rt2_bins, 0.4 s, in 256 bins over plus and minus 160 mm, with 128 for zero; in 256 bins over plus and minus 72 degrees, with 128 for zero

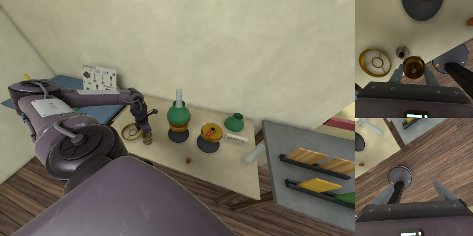R 353 -329 518, 0 0 -100, 0 -100 0, 110. L 283 494 175, 0 0 -100, -23 -97 0, 52. Base. Head 44 48. Camera 108 56 797, 48 46 -74, 69 -72 0

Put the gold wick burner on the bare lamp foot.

0 128 128 128 128 128 128 0 142 54 149 128 129 195 161 128 128 128 128 128
